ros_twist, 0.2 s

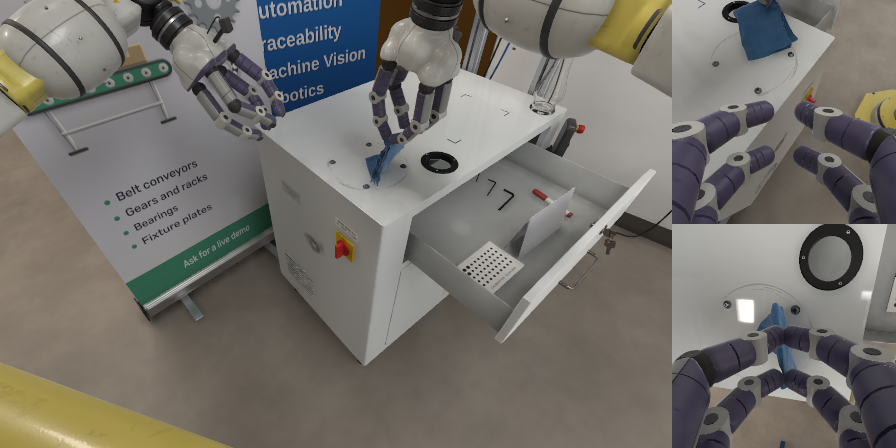R 887 89 979, 12 13 -98, -49 -85 -17, 0, tips 29 -9 233, 29 10 233, -29 11 236, -29 -13 237. L 828 399 981, 0 -71 -71, -100 -1 0, 22, tips 30 24 234, 29 -24 235, -29 -24 235, -29 24 235. Camera 149 23 1401, 67 20 -71, 29 -96 0

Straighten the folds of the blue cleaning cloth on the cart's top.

right_twist: {linear: {x: 0.069, y: -0.030, z: 0.027}, angular: {x: -0.04, y: -0.09, z: 0.16}}
right_gripper: {position: 0.000}
right_thumb: {thumb_x: 0.000, thumb_y: 0.000, thumb_z: 0.000}
right_index: {index_x: 0.000, index_y: 0.000, index_z: 0.000}
right_middle: {middle_x: 0.000, middle_y: 0.000, middle_z: 0.000}
right_ring: {ring_x: 0.000, ring_y: 0.000, ring_z: 0.000}
left_twist: {linear: {x: 0.000, y: 0.000, z: 0.000}, angular: {x: 0.00, y: 0.00, z: 0.00}}
left_gripper: {position: 0.022}
left_thumb: {thumb_x: 0.000, thumb_y: 0.000, thumb_z: 0.000}
left_index: {index_x: 0.000, index_y: 0.000, index_z: 0.000}
left_middle: {middle_x: 0.000, middle_y: 0.000, middle_z: 0.000}
left_ring: {ring_x: 0.000, ring_y: 0.000, ring_z: 0.000}
